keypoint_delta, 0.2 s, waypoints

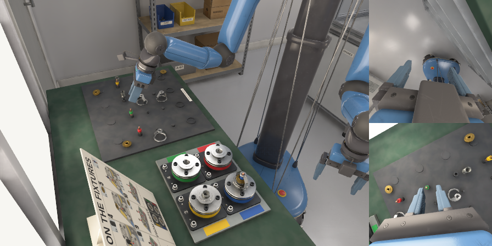R -178 605 831, -42 91 -7, -15 0 99, 30. L 463 658 492, 0 100 0, -87 0 49, 94. Base. Camera 704, 2 66 75, 100 -2 0

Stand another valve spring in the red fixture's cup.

R467502549496501509504501510 L500500500
